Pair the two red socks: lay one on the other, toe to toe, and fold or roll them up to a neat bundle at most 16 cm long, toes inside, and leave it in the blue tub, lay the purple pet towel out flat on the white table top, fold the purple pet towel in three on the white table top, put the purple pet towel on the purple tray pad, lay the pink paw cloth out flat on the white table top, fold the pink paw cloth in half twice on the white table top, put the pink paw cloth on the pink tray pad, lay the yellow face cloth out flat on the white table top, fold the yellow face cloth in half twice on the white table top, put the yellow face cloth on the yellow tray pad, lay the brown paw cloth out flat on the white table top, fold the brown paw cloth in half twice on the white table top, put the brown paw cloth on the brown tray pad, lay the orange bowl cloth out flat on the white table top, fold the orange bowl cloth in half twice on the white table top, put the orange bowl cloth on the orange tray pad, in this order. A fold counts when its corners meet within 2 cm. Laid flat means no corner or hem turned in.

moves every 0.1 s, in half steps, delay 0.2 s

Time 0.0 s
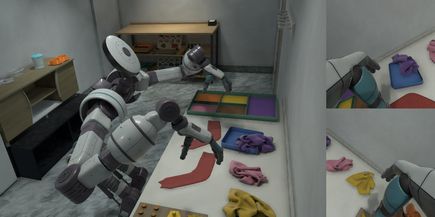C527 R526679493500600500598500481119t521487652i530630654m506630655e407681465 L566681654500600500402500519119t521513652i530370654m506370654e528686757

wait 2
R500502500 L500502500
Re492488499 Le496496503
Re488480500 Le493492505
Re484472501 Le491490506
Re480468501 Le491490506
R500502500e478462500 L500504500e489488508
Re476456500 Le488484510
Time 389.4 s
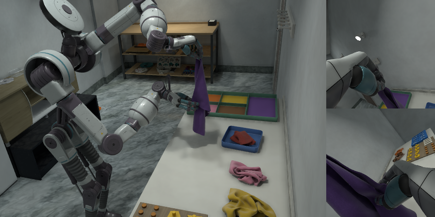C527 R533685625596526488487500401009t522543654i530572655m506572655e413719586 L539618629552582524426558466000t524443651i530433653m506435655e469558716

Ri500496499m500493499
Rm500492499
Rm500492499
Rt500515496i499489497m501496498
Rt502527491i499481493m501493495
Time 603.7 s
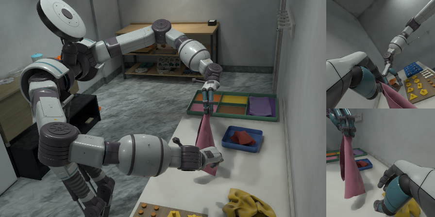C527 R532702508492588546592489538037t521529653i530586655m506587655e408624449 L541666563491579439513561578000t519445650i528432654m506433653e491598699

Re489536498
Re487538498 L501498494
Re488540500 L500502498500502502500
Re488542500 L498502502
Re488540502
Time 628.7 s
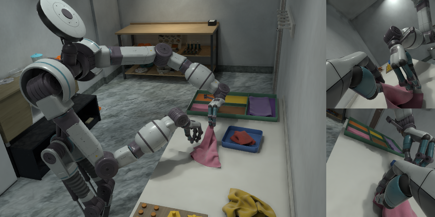C527 R529741619505600505576493564007t521544654i530572655m506572654e413726552 L556719626482579441524561575000t519446650i528432654m506433653e488636709

R521530504t500493500i500507500m500506500
R516528501t500491500i500509500m500509500
R508526499
R503520495
R499514496
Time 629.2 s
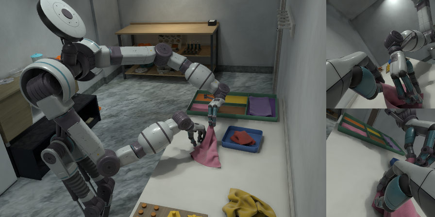C527 R534748621506600506577492563027t521535653i530582655m506582654e414726554 L556719626482579441524561575000t519446650i528432654m506433653e488636709

hold
hold
Rt500498500
hold
Rt500499500
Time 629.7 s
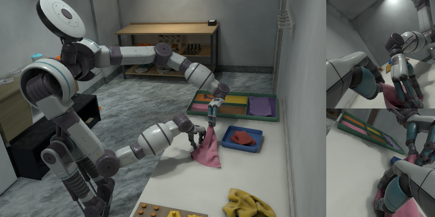C527 R534749620506600506577492563030t521534653i530584655m506584654e413726554 L556719626482579441524561575000t519446650i528432654m506433653e488636709

Rt501507499i500495499m500498499
Rt501516496i500490497m500495498
Rt502524493i499485495m500492497
Rt502525491i499485495m500492497
Rt502518494i500489497m500493499
Ri500492498m500495499
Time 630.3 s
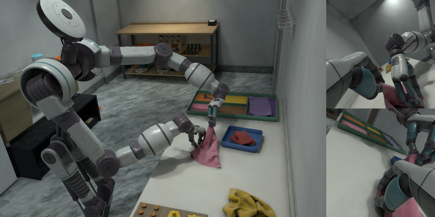C527 R534750620506600506577492563003t523551648i529571651m506578652e413726554 L556719626482579441524561575000t519446650i528432654m506433653e488636709

Rt502510496i500490497m500496499
Rt499483506i500507503m500504503
Rt499489505i500506502
Rt499487505i500507502
R500502500i500500501m500498501
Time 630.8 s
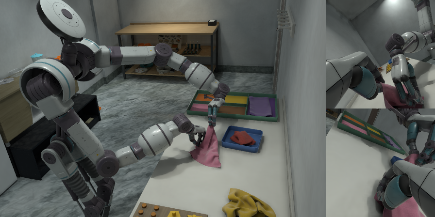C527 R534750620506600506577492563000t523555648i530570652m506572651e413726554 L556719626482579441524561575000t519446650i528432654m506433653e488636709

Rt500500501i500499500m500499500
Rt501510497i500493498m500497498
Rt502520493i500488495m500494497
Rt503525489i500484494m500492496
Rt502519492
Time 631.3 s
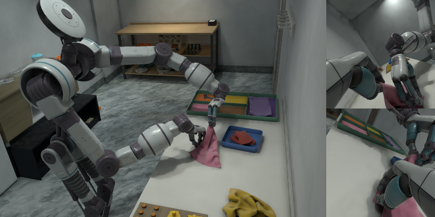C527 R534750620506600506577492563002t522551651i530572653m506574653e413726554 L556719626482579441524561575000t519446650i528432654m506433653e488636709

Rm500496499
Rt499487505i499506503m500506504
Rt499490505i499503503m500502504
Rt500494504i500500502m500500503
Rt500499502i500496500
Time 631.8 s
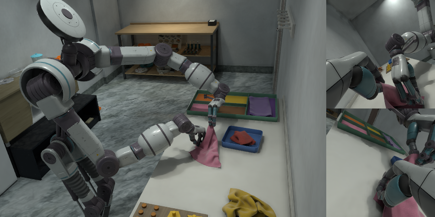C527 R535750620506600506577492563000t521554650i530572654m506570653e413726554 L556719626482579441524561575000t519446650i528432654m506433653e488636709

Rt500502501i500493500m500495500
Rt500503501i500494500m500495500
Rt500503500i500494500m500495500
Ri500492499m500495500
Rt501509497i499491497m500496498
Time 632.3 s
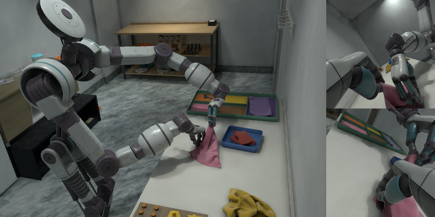C527 R534750620506600506577491563000t521553654i530568656m506565655e413726554 L556719626482579441524561575000t519446650i528432654m506433653e488636709

Rt502521492i499483493m501493496
Rt504533485i499477489m501490494
Rt504533485i499477489
hold
hold
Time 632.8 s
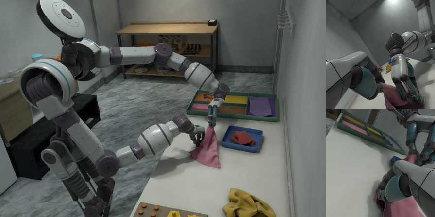C527 R534750620506600506577492563000t520555653i528566655m506562654e413726554 L556719626482579441524561575000t519446650i528432654m506433653e488636709

R500498498
R498490498
R496480499
R491474497e502498489
R489472494
R486472492
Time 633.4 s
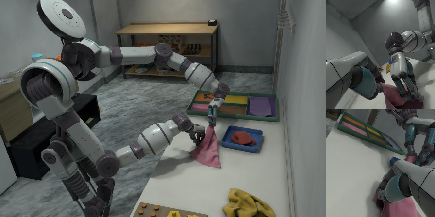C527 R534746620506600506577492563000t520555653i528566655m506562654e413726553 L556719626482579441524561575000t519446650i528432654m506433653e488636709

R483474495
R481476493
R476478492
R474478488
R472482489
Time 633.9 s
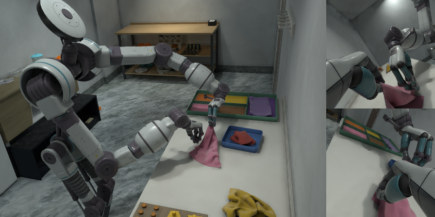C527 R529739618507600506577491563000t520555653i528566655m506562654e412727551 L556719626482579441524561575000t519446650i528432654m506433653e488636709

R474484488t502497500i501498499m500503501
R478488490
R483492493
R491496495t502513495i500489496m500497498
R498498498t503520493i499486495m500494497
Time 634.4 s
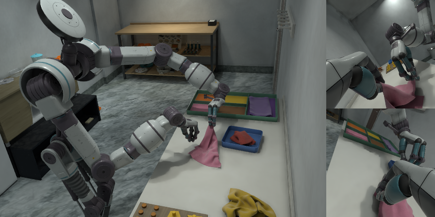C527 R522736615507600506577491563000t520551653i530566655m506564654e408729549 L556719626482579441524561575000t519446650i528432654m506433653e488636709

Rt504522492i499484494m501493497
Rt503517494i499487495m501495498
Rt503509497i500492497m500498499
Rt502506498i500494498m500499500
Rm500499499
Rt502508497i500493497
hold
Rt503513495i500490496m500497498
Rt504519493i499486495m500495498
Rt504521491i499485493m501494497
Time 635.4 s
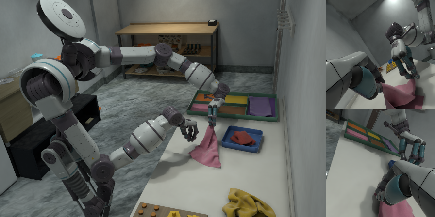C527 R522735615506600506577492563000t520554652i531565655m506563653e408729549 L556719626482579441524561575000t519446650i528432654m506433653e488636709

Rt503519493i498486494m501495498
Rt503514495i498490495m501497498
Rt504519492i498486494m500495497
Rt504517494i499487495m500496498
R505502505t503512496i500491497m500498499
R512502508500502500500t502504499i500496498m500501500
R519504513498504500500t502494501i500504500m500506501
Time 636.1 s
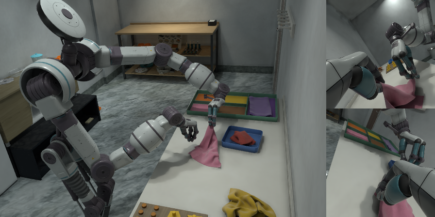C527 R522735615506600506577492563000t520554652i529565655m506563654e408729549 L556719626482579441524561575000t519446650i528432654m506433653e488636709

R525506516498506500500t502496501i500500499m500502501
R527510518500508500500t501494501i500503500m500505501
R529512517500508500500t501498500i500501500m500501500
R527514516498508500500t500495500i500504500m500505500e519492515
R526514512498508500500t500499500i500501500m500501500
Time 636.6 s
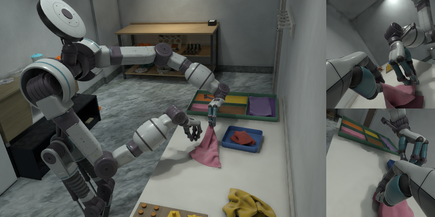C527 R529738619506600505581493559000t521548653i530568655m506568655e412727554 L556719626482579441524561575000t519446650i528432654m506433653e488636709

R524518510t500496500i500503500m500504500e515494503
R524522510500504500500t500499500i500501500m500501500
R521526506t500495500i500504500m500504500
R519528507t500493500i500507500m500507500e506496501
R514530502t501490500i500510500m500510500
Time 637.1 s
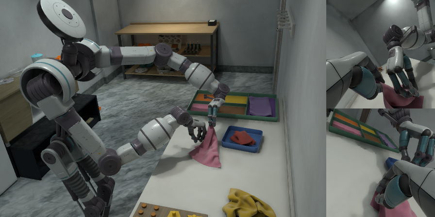C527 R535743622505600504583494555007t521545653i530571654m506572655e416725556 L556719626482579441524561575000t519446650i528432654m506433653e488636709

R510528498t501489500i500511500m500511500e500498490
R506522497t500489500i500511500m500511500
R503516495t500492500
R500510498
hold
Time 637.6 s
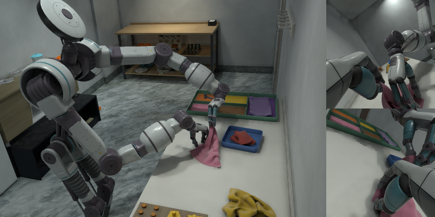C527 R538749622505600504583494555037t521530653i530587654m506587654e417725555 L556719626482579441524561575000t519446650i528432654m506433653e488636709

R500502500
hold
Rt500501500i500499500m500499500
Rt500503500
Rt501508499i500496499m500498499
Rt501516497i500491498m500496499
Rt502524494i500486497m500492498
Rt502520494i500487497m500492498
Rt501508498i500494499m500495499
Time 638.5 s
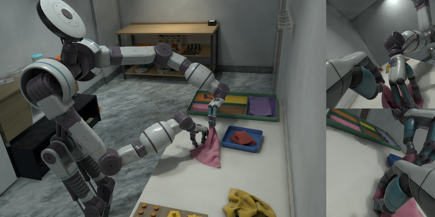C527 R538750621505600504583494555023t522540652i530581653m506585654e416725555 L556719626482579441524561575000t519446650i528432654m506433653e488636709

Rt500498501i500500501
Rt499494503m500499501
R500502500
Rt499499501m500498500
Rt499489503i500504502m500500501
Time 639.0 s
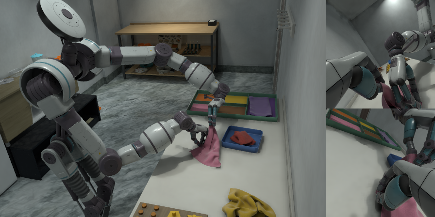C527 R538750621505600504583494555007t523549650i530574652m506579653e416725555 L556719626482579441524561575000t519446650i528432654m506433653e488636709

hold
hold
Rm500500501
Rt499497501
Rt499496501
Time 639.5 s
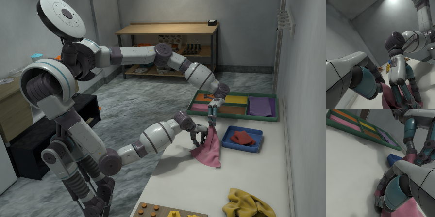C527 R538750622505600504583494555019t521539653i530578654m506579655e416725555 L556719626482579441524561575000t519446650i528432654m506433653e488636709

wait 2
R500502500498498502500t500496501
R502502500495496505500
R502502500494492509500e529484493
R504500501492492514500e543474480
R504500501490492514500e549468477
R504500499490492514500t499500500
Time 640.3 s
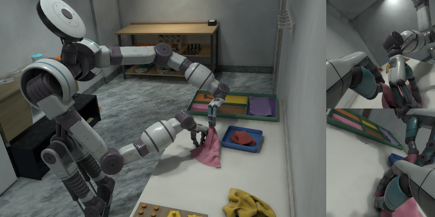C527 R538750622500600500581500558021t521537653i530578654m506578655e422722553 L556719626482579441524561575000t519446650i528432654m506433653e488636709

R502500498492492512500t500502500
R500500500494494509500
hold
hold
hold
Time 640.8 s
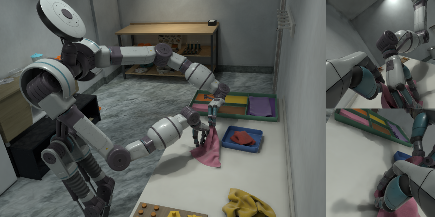C527 R538749621491599492577512562021t521537654i530578654m506578655e429716552 L556719626482579441524561575000t519446650i528432654m506433653e488636709

hold
R497502496500498500500
R493502495500496500500
R486502490500494500500i500501501
R482502489500492502500
R477502486500490502500
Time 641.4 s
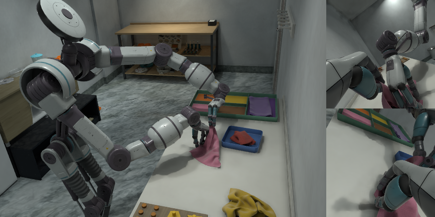C527 R536749620491599492576512564021t521537654i530578655m506578655e428717551 L556719626482579441524561575000t519446650i528432654m506433653e488636709

R475504486500490500500
R475504484498490500500
R475504484498490500500
R477504486500490502500i500500499
R480502487500490502500
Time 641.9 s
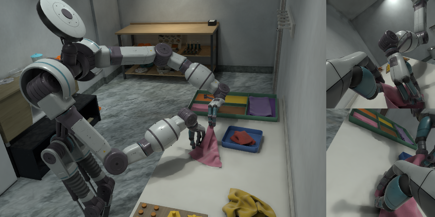C527 R530749617492599491570512571021t521537654i530579655m506578655e425719546 L556719626482579441524561575000t519446650i528432654m506433653e488636709

R486502488500492502500
R488502492
R493500497500498500500
hold
hold
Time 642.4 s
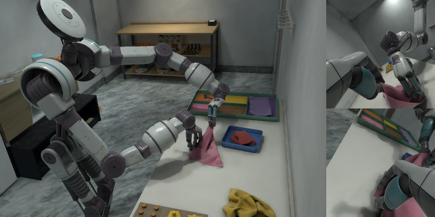C527 R527749614492599491565512575021t521537654i530578654m506578655e423720543 L556719626482579441524561575000t519446650i528432654m506433653e488636709

R500502500
hold
Ri500500501
Rt500503500i500498501m500497500
R503502504t500505499i500499500m500499500
R505502505t501513497i500495498m500496499
R505502505t500503500i500497500m500497500
R505502505t500503501i500497501m500495500
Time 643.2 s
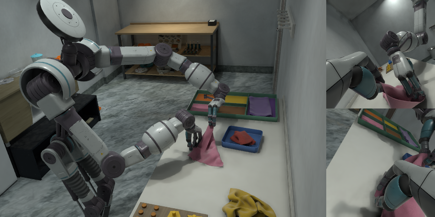C527 R527749615492599491565512575015t521541653i530576654m506577655e423720543 L556719626482579441524561575000t519446650i528432654m506433653e488636709

Ri500498501m500496500
R503502504t500502500i500499500m500499500
Rt501509497i500495498m500496499
R500502500505500495500t500500499i500499500m500499500
R497504496514500487500
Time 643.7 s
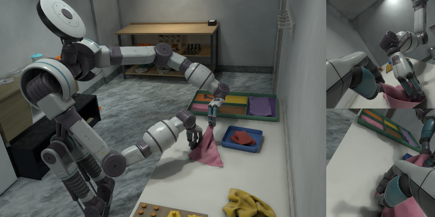C527 R528749616492599491565512575005t522546653i530571654m506572654e424719544 L556719626482579441524561575000t519446650i528432654m506433653e488636709

R495504493523500482500
R493502493526500477500i500503501
R495500493519500482500t500503500i500499500m500499500
R498502498510500490500t501508498i500496498m500497499
R502502502504500497500t501510497i500493498m500496499
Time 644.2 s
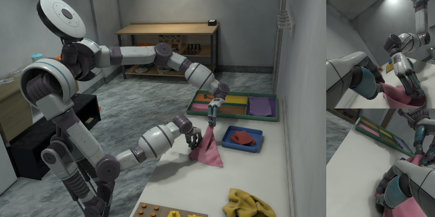C527 R528750615506600507565491575004t521547652i530570654m506570654e412725540 L556719626482579441524561575000t519446650i528432654m506433653e488636709

Rt500497501i500502501m500501501
Rt499494502m500502501
Rm500503501
Rt500495501i500501500
R500502500t500493501i500502500m500503500
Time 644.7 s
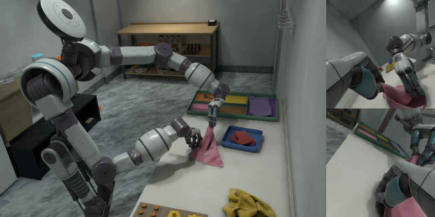C527 R528750616508599509565488575000t521549652i530570655m506569655e412726540 L556719626482579441524561575000t519446650i528432654m506433653e488636709

R505502503t500490501i500505500m500505500
R507502507t500492501i500502500m500502500
R508500509t500490501i500504500m500504500
R506502509i500502500m500502500
R508502509t499490500i500505500m500505500e508496501
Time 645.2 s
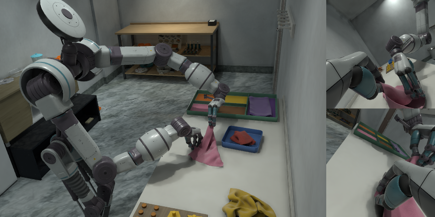C527 R529749616508599509565488575012t522542653i530574655m506574655e413725541 L556719626482579441524561575000t519446650i528432654m506433653e488636709

R508502509t500494500i500502500m500502500
R505502507t500493500i500505500m500505500
R503502506t499491500i500507500m500507500
Rt500489500i500509500m500509500
R500504502498500500500t500489500
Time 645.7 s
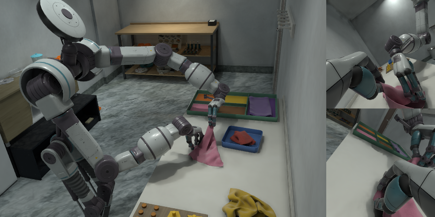C527 R530749618507599509565488575027t521532653i530579655m506579655e415724542 L556719626482579441524561575000t519446650i528432654m506433653e488636709

R502504502491500508500
R502508502486500513500
R503508504486500513500t500497500
R503506504488500510500t500502500
Rt500504501
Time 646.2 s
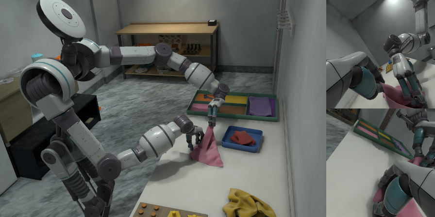C527 R530750619503600504565496576044t521523653i530587655m506587655e418723543 L556719626482579441524561575000t519446650i528432654m506433653e488636709

R498506500t500506500i500501500
hold
Rt500503500m500501500
R500506500t500501500m500499500
Rm500500501
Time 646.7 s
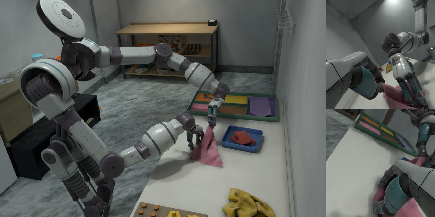C527 R531750619499600498566502576039t521528653i529587654m506587654e421721544 L556719626482579441524561575000t519446650i528432654m506433653e488636709

R498506498t500507499i500496500m500498500
R497506496t500502500i500499500
R495506497t500503500i500499500
R495506497t501510498i500493499m500496499
R497506496500500500500t500501500i500499500m500499500
R497506496t500501501i500497501m500497501
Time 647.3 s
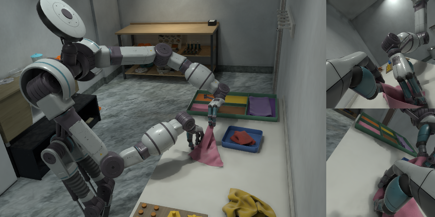C527 R530750618499600499565502576031t522533653i529585654m506585654e421721544 L556719626482579441524561575000t519446650i528432654m506433653e488636709

R497504496502500500500t500504500i500497500m500499500
Rt501518495i500489497m500494498
Rt502527492i500483495m500491497
Rt502517495i500489497
Rt501506498i500496499
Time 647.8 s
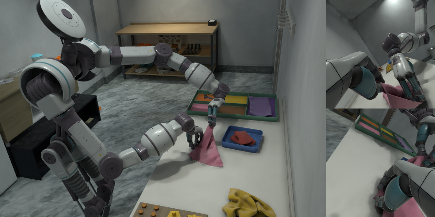C527 R530750618499600500566501576005t523550649i529573652m506578652e420722543 L556719626482579441524561575000t519446650i528432654m506433653e488636709

Rt500501500i500497500m500499501
Rt500499501i500498500
hold
Rt500502500i500496499m500498500
Rt500503499
Rt501509497i500492498m500496499
Rt501511496i500491497m500496499
Rt502518493i500486495m501494498
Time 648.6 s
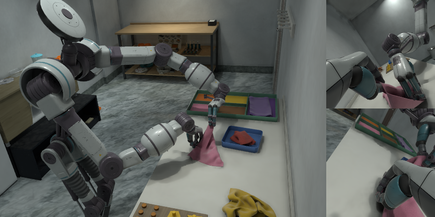C527 R530750618499600500566501576000t523552650i530571653m506572652e420722543 L556719626482579441524561575000t519446650i528432654m506433653e488636709

Rt502519492i499485495m501494498
Rt502520492
Ri499484494m500494498
Rt502521491i500484494m500494498
Rt502522491i500483493
Rm500494498
Ri500482493
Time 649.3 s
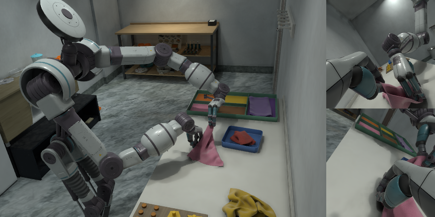C527 R530750618499600500565501576000t523553651i530571654m506569653e420722543 L556719626482579441524561575000t519446650i528432654m506433653e488636709

R500504500m500493497
Rt502523490
Rt502523490i499481493
hold
Rm501493498
Rt502524489i499481492
hold
Ri500480492
hold
R500498498m501493497 L502494502500498500500
R500490498t502525489 L503484504
R499478496 L503474504500498500500e498476511
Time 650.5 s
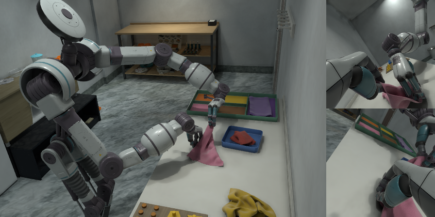C527 R530750618499600500565501576000t523552651i530570654m506567653e420722543 L556719626482579441523561575000t519446650i528432654m506433653e488636709

R499466496 L503470504500496500500
R498460490500496498500t502525489 L502472502500492500500
R500458488502494500500 L502474502500490500500
R501460484500494500500 L502476500502488500500
R500460480500494500500m500494497 L502476500502486500500
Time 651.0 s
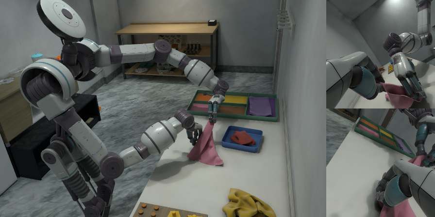C527 R529742616500600500564500577000t523552651i531570654m507565652e422720541 L557712626485579441520561577000t519446650i528432654m506433653e487630714

R502462475500492500500 L502478500500486500500
R501464471500492502500i498480491 L500480500500488500500
R503462469500494502500 L500480498502488500500
R504464465500494502500t502525489 L500482498502488500500
R504468463500494500500 L498490500502488500500
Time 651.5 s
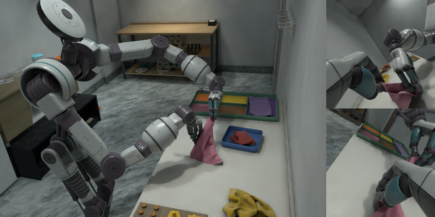C527 R530733611500600500560500580000t523553651i530570654m506565652e425718537 L558707626491580440511560579000t519445650i528432654m506433653e484626720

R506472462500494500500 L500492498500488498500
R505476469500494500500 L500494498500490498500
R504484475i500479491 L500496498500492500500
R503492485500498502500
L502500500500498500500
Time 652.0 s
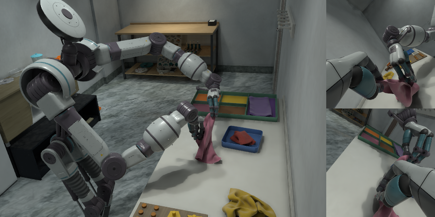C527 R531724601501600500555500584000t522553651i529570654m506565652e428714531 L558704626498581441503559581000t519445650i528432654m506433653e480622727

R500500500
hold
hold
hold
hold
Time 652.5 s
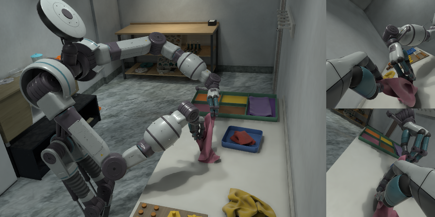C527 R531724600500600500554500584000t522553651i529570654m506565652e428714530 L558704625499581441502559581000t519445650i528432654m506433653e480622727

L498502502
hold
hold
hold
hold
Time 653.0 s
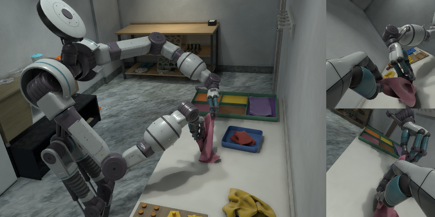C527 R531724600500600500555500584000t522553651i529570654m506565652e428714530 L558704626499581441502559581000t519445650i528432654m506433653e480622727

hold
hold
R503492493500498500500 L499494496502494500500
R505482485500496500500 L499488494502488500500e490482514
R508470474500496500500 L498482490502482500500
R507464468500494502500 L498478486502480502500
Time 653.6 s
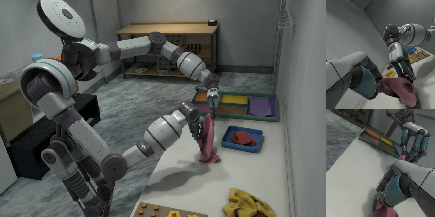C527 R532722599500600500553500585000t522553651i529570654m506565652e429712530 L558703625501581442499558581000t519445650i528432654m506433653e479620729

R510460464501492504500 L495480485502476502500
R514458463500492502500 L497476482502472500500
R514456463500492502500 L497474480502472500500
R512460461501492504500e526466463 L497474480504472499500
R511458459500492502500 L496472478504472499500
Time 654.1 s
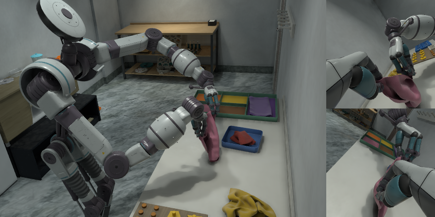C527 R534712590498600501548500588000t522553651i529570654m506565652e434706525 L558697621513583445480556580000t519445650i528432654m506434653e473616736

R511460457500494502500 L496474476502472500500
R510460462502492502500e520464464 L494476475502472500500
R510460462503492504500 L494478477502472502500i501519492
R509464460501492504500 L494480477502472502500
R508466462500494502500 L496480474504474501500
